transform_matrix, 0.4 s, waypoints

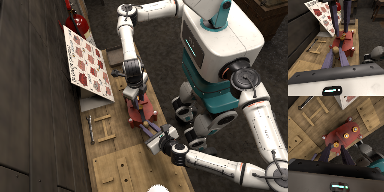R 408 65 980, 0 0 -100, -70 -71 0, 40. L 410 173 956, 30 -79 -53, -94 -35 0, 23. Base. Camera 459 559 1824, -8 -52 -85, -96 27 -7
right matrix: 0.714 -0.700 -0.003 0.408 -0.700 -0.714 -0.003 0.065 0.000 0.004 -1.000 0.980; gripper: 0.040
left matrix: 0.185 -0.936 0.298 0.410 -0.495 -0.351 -0.795 0.173 0.849 -0.001 -0.529 0.956; gripper: 0.023
base: 0.000 0.000 0.000

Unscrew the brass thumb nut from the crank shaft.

right matrix: -0.117 -0.993 0.003 0.409 -0.993 0.117 0.000 0.065 -0.001 -0.003 -1.000 0.974
left matrix: 0.185 -0.937 0.297 0.410 -0.496 -0.350 -0.795 0.173 0.848 -0.001 -0.529 0.956; gripper: 0.000
